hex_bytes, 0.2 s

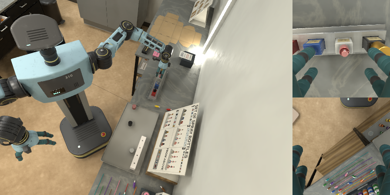R -369 799 190, 0 100 0, 85 0 52, 112, tips 19 -66 131, 19 66 131, -19 66 131, -19 -66 131. L 253 1059 857, 1 100 1, 37 -2 93, 78, tips 19 47 131, 19 -47 131, -19 -47 131, -19 47 131. Base. Camera 1198, 11 86 50, 99 -13 0

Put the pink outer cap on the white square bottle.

8027FC80080080080000080080080080080080080080080080080080088554383180A7F581C4A980080080080080E803800800800800800800800800800
